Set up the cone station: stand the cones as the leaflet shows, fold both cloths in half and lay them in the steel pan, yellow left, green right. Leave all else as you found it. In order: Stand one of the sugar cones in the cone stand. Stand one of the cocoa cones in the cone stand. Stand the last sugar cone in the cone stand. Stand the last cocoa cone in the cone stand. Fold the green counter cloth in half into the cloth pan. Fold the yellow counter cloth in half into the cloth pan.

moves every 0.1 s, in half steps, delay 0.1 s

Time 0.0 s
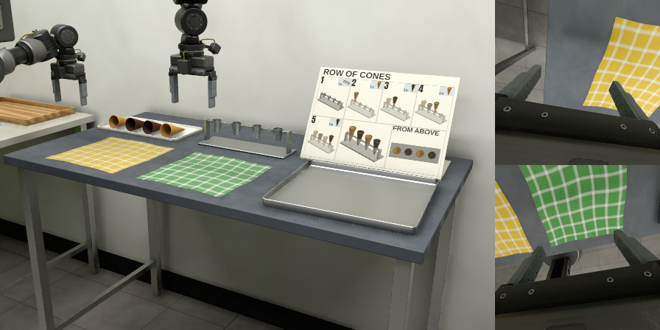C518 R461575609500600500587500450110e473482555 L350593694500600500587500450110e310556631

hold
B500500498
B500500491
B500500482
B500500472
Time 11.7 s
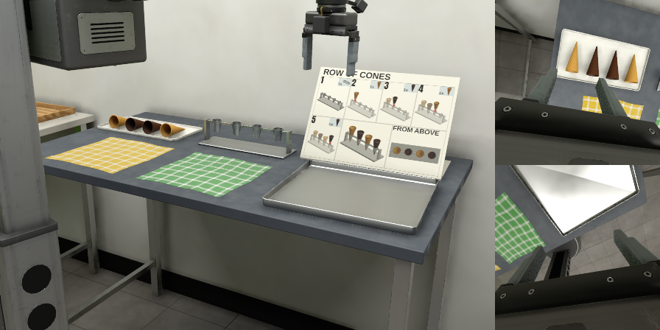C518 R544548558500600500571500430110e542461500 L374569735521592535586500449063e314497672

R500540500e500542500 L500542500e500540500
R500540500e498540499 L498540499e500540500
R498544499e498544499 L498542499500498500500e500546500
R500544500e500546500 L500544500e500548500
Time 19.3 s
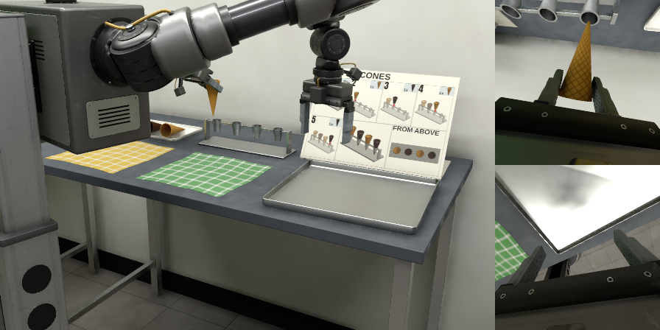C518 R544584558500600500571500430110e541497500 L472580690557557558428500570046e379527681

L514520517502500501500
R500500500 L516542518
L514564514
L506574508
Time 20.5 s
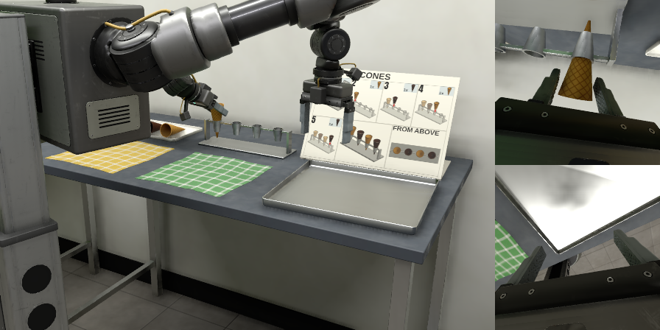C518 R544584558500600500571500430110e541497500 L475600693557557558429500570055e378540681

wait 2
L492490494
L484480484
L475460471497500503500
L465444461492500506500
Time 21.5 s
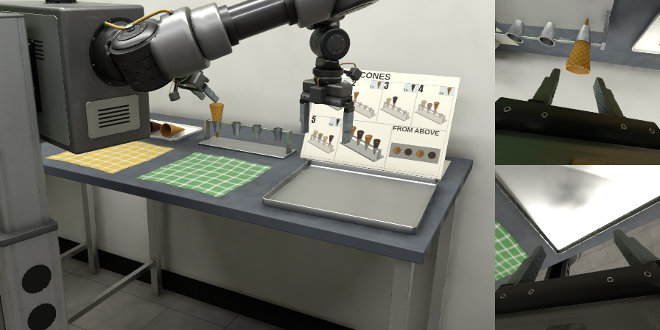C518 R544584558500600500571500430110e541497500 L465584685549572550426504567055e379520681

L420514537452424476500e456444500
L419522544456418469500e445488506
L420528543460418467500e441514508
L424528541463416466500
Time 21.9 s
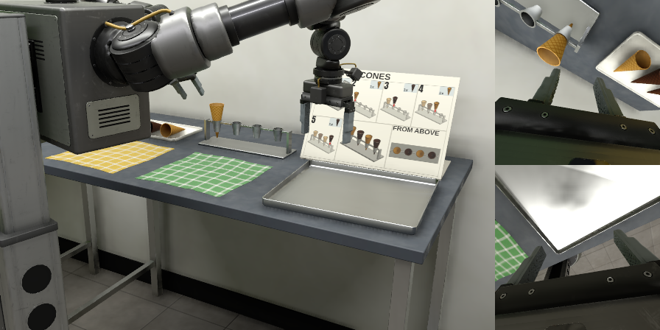C518 R543584558500600500571500430110e541497500 L450587692537581547407533517055e369514682

L424528541464416465500
L424526541466416466500
L424526541467416465500
L424526541468414466500
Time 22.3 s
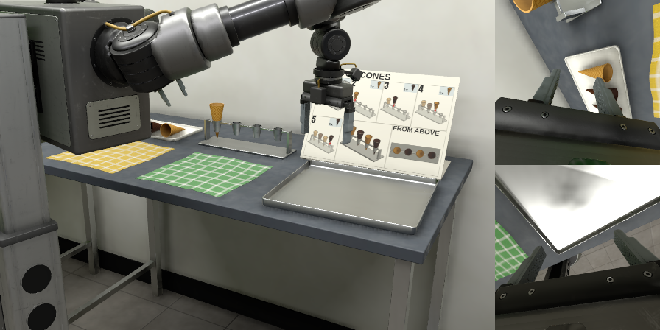C518 R544584558500600500571500430110e541497500 L435592701529584545426550455055e356520683

L424526541470414464500e436522496
L424526541470414464500e435518493
L426526540473414464500e435520490
L426526540473414464500e441518490
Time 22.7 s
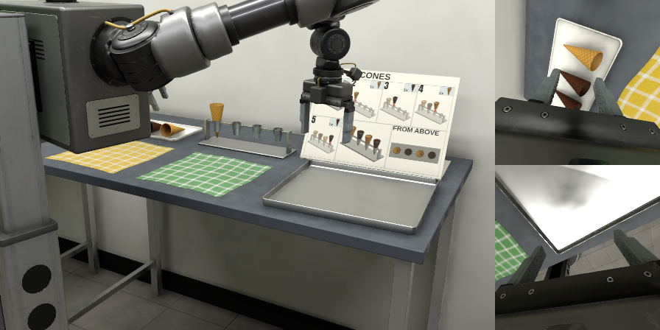C518 R544584558500600500571500430110e541497500 L420598709524588542478547415055e343524682

L424526541473412464500
L426526540473412464504
L426526540474410465500
L427524538476412467507
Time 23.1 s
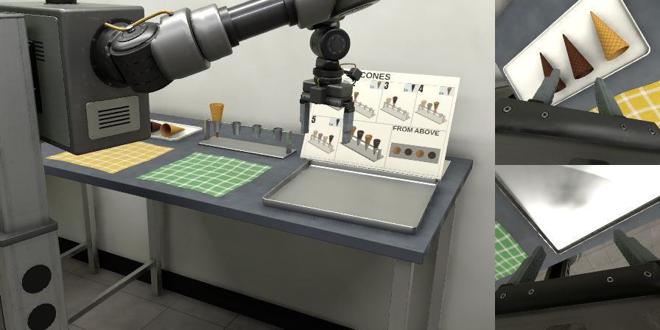C518 R544584558500600500571500430110e541497500 L405603717521590539542527413055e331528679

L435522534479422469500
L444520529482436475508
L462514521488454483500
L477508512493472489500
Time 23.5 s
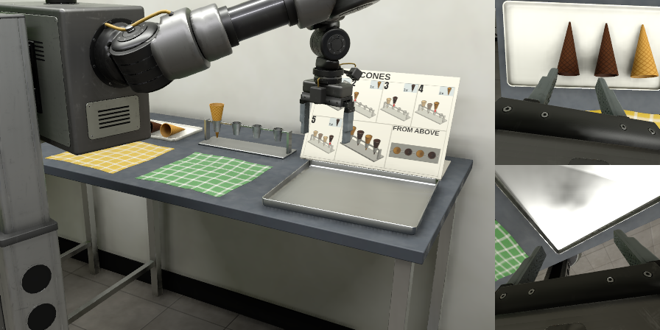C518 R544584558500600500571500430110e541497500 L393607724520591535583504444063e324531677

L491502505497486495500
hold
hold
L500500500
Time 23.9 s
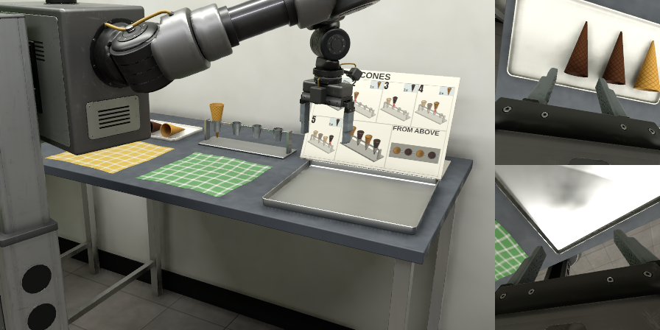C518 R544584558500600500571500430110e541497500 L391608725519592535588500452063e323531676

hold
L502504501
L503512505
L507526511500502500500
L510542519e519506508
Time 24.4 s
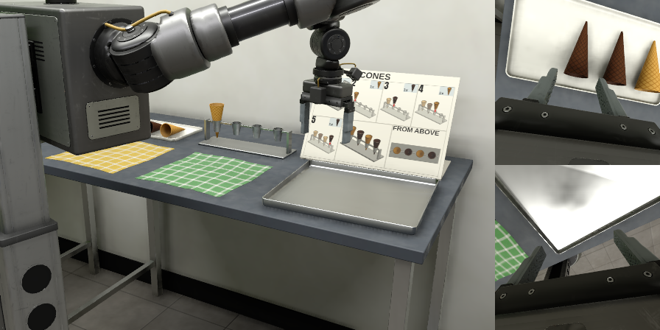C518 R544584558500600500571500430110e541497500 L392610726520592535587500451063e325532677

L512554523e528512510
L512558526
L511552522500502500497
L508536515
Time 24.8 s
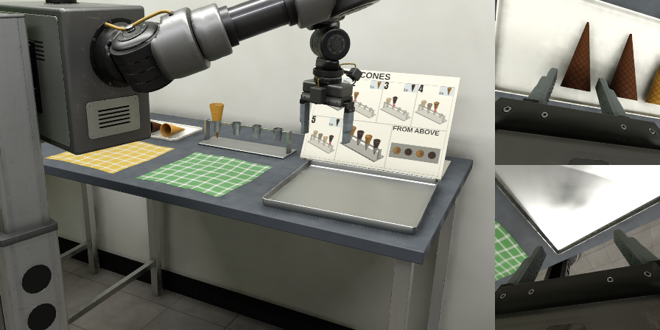C518 R544584558500600500571500430110e541497500 L394621731520592535587500451063e330535679

L505520507
hold
L500500500503500500497
hold
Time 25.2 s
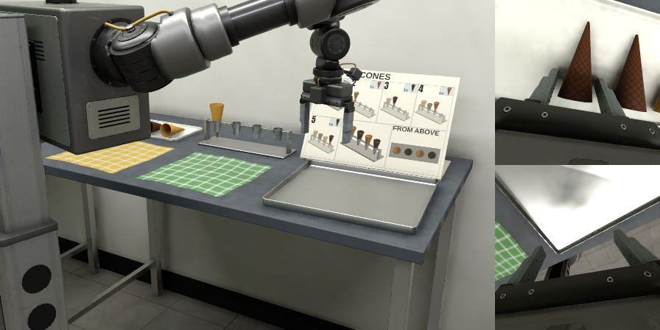C518 R544584558500600500571500430110e541497500 L395624732520591535587500450057e332537679

L500500500500500500497
hold
L500500500500500500497
hold
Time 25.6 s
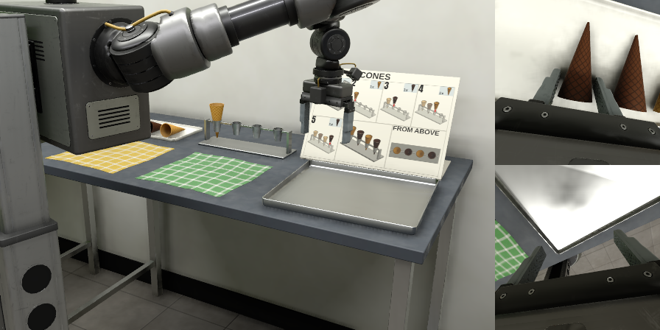C518 R544584558500600500571500430110e541497500 L395624732520591535587500450051e332537679

L498498499500498500497
hold
L500500500500500500497
hold
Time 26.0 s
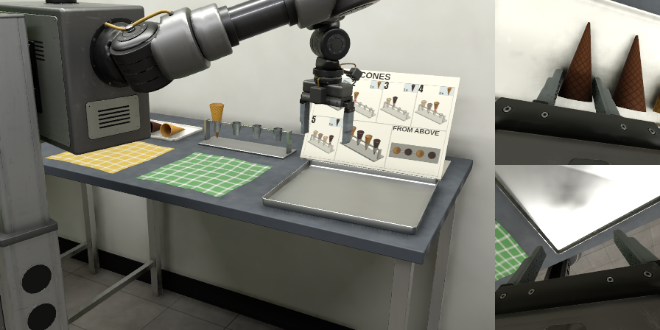C518 R544584558500600500571500430110e541497500 L395624732520591535587500451046e332537679

hold
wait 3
L500488500
L500470500
L503440500500502500500
